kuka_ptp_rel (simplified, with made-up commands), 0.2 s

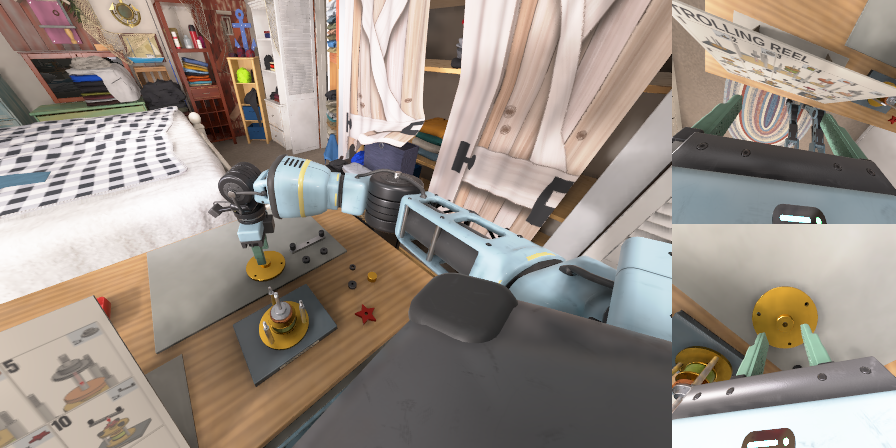R joints 107 26 -80 69 -100 92 -13, 619 -188 67, 0 0 -100, 83 -56 1, 47. L joints 4 138 40 105 133 -86 40, 436 282 338, 0 0 -100, 0 -100 0, 110. Torso joints 407. Base. Head -42 39. Camera 177 -57 503, 58 -52 -63, -66 -75 0

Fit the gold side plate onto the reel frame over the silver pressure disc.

R: PTP_REL {A1 -0.87, A2 -0.46, A3 -0.14, A4 -1.41, A5 -0.25, A6 -0.91, A7 0.21}
L: PTP_REL {A1 0.01, A2 0.06, A3 0.03, A4 0.02, A5 0.03, A6 0.01, A7 0.05}
